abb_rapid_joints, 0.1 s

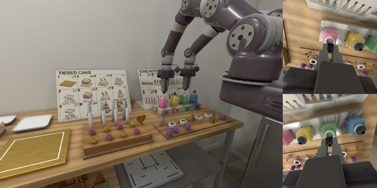R joints -18 53 9 74 0 44 17, 534 -36 170, 0 0 -100, 2 -100 0, 15. L joints -6 51 4 87 0 38 7, 529 143 167, 0 0 -100, 2 -100 0, 14. Torso joints 841. Base. Camera -160 608 376, 87 -39 -29, -40 -92 3
T_ROB_R: MoveAbsJ [-17.9,52.8,8.9,74.4,-0.1,43.9,16.9], vmax, fine, tool0;
T_ROB_R: g_MoveTo 14.9;
T_ROB_L: MoveAbsJ [-5.7,51.4,4.3,86.5,-0.2,37.5,7.2], vmax, fine, tool0;
T_ROB_L: g_MoveTo 13.9;
Set_torso [841.2];
Set_base [0.0,0.0,0.0];

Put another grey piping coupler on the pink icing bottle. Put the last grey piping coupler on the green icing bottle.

T_ROB_R: MoveAbsJ [-18.0,53.3,9.1,74.2,-0.1,43.4,17.0], vmax, fine, tool0;
T_ROB_R: g_MoveTo 0.0;
T_ROB_L: MoveAbsJ [-5.6,52.0,4.4,86.2,-0.2,37.3,7.2], vmax, fine, tool0;
T_ROB_L: g_MoveTo 0.4;
Set_base [0.0,-0.1,0.0];
